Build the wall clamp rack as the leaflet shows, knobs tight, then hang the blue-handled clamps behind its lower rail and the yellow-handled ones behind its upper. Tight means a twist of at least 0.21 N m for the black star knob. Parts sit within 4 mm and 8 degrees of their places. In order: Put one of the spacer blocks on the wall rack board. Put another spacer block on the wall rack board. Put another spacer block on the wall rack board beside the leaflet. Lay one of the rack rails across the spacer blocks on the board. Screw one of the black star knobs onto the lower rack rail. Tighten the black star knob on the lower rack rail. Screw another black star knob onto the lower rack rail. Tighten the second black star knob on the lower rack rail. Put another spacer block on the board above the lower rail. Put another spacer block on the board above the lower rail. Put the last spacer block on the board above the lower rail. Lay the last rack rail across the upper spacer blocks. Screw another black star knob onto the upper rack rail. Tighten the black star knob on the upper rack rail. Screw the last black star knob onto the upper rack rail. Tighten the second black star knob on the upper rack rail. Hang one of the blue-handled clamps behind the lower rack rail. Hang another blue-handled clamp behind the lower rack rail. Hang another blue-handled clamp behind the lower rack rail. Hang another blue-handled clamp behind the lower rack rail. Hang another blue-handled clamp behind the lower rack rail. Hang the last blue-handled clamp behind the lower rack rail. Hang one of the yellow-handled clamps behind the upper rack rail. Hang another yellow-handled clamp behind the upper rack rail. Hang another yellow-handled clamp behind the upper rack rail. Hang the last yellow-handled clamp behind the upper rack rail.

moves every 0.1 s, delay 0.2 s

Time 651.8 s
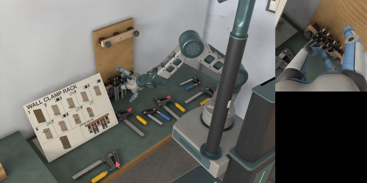C538 R482742576447557562576500565000t500494656i597500656m500506657r403500656e557650525

R499510503
R499509503
hold
R500502501
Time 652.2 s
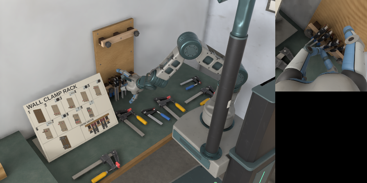C538 R482746577447557562576500565000t500494656i597500656m500506657r403500656e555652525

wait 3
R499500501
R498501502
R497501502
R498500502
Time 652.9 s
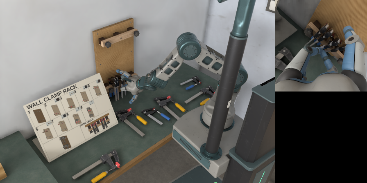C538 R481746578447557562576500565000t500494656i597500656m500506657r403500656e554653526

R499500501
R499500501
R498500501
R499500502
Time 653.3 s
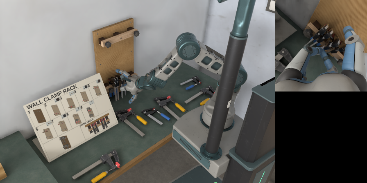C538 R481747578447557562576500565000t500494656i597500656m500506657r403500656e554653526

R499500502
R499500502
hold
R499500501
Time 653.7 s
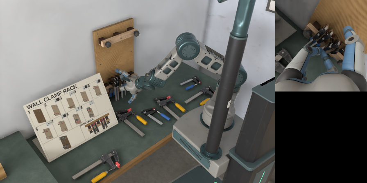C538 R480747579447557562576500565000t500494656i597500656m500506657r403500656e553654527

R499500501
R499500502
hold
hold
